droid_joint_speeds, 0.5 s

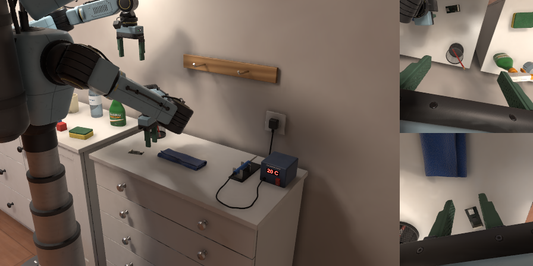R joints 51 26 -73 96 55 -91 -39, 414 -96 65, 1 0 -100, -97 -23 -1, 41. L joints 100 18 -81 80 97 -104 64, 484 63 390, 0 0 -100, 0 100 0, 110. Torso joints 366. Camera -545 -1043 673, 74 54 -39, 59 -81 1

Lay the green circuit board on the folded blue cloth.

[-0.02, -0.36, -0.14, -0.25, -0.11, 0.05, -0.09, 0.54, 0.00, 0.00, 0.00, 0.00, 0.00, 0.00, 0.00, 0.00, 0.000]
